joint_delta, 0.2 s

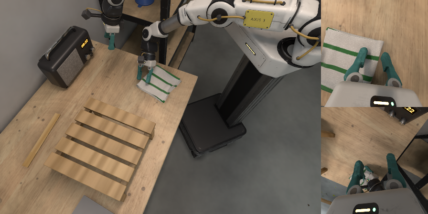R joints 5 49 4 81 -5 34 3, 601 -203 195, 26 -1 -97, -4 -100 0, 54. L joints -47 91 -4 43 139 -60 -74, 502 -99 27, 40 49 -77, 59 -79 -19, 32. Torso joints 860. Camera 658 425 771, -20 -42 -88, -92 38 3

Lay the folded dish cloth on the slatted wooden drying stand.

R500499500501500499500500 L491441496584489532526511
